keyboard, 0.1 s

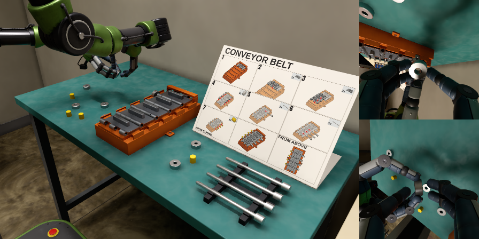R -229 396 1077, -45 86 23, 83 50 -25, 27, tips 0 -23 146, 12 21 147, -12 22 147. L -248 409 1085, 76 58 -28, 30 7 95, 23, tips 0 20 144, 12 -21 146, -12 -19 145. Base. Camera 1379, 0 50 87, 100 0 0

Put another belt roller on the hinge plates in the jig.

R> a2 f3 s1 x1 thumb 0 2 0 index 0 -2 0 middle 0 -2 0 L> x15
